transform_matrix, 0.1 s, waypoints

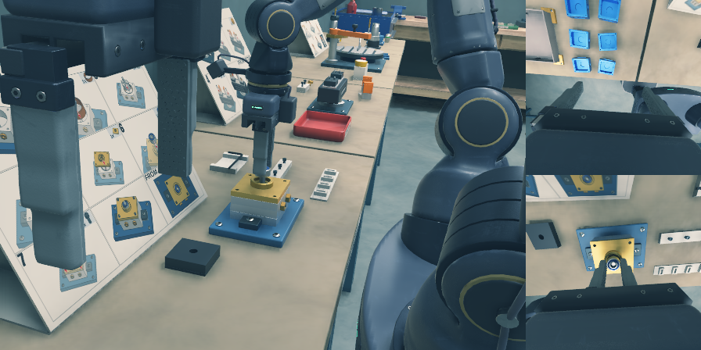R 372 -169 101, 0 0 -100, 1 -100 0, 25. L 303 385 283, 0 0 -100, 0 -100 0, 110. Base. Camera 167 624 402, 23 -90 -36, -96 -27 7
right matrix: 1.000 0.011 -0.005 0.372 0.011 -1.000 0.001 -0.169 -0.005 -0.001 -1.000 0.101; gripper: 0.025
left matrix: 1.000 0.000 -0.002 0.303 0.000 -1.000 0.000 0.385 -0.002 0.000 -1.000 0.283; gripper: 0.110
base: 0.000 0.000 0.000

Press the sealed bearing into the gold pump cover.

right matrix: 1.000 0.011 0.011 0.373 0.011 -1.000 -0.002 -0.168 0.011 0.002 -1.000 0.095; gripper: 0.000
left matrix: 1.000 0.000 -0.001 0.303 0.000 -1.000 0.000 0.385 -0.001 0.000 -1.000 0.283
base: 0.001 0.000 0.000
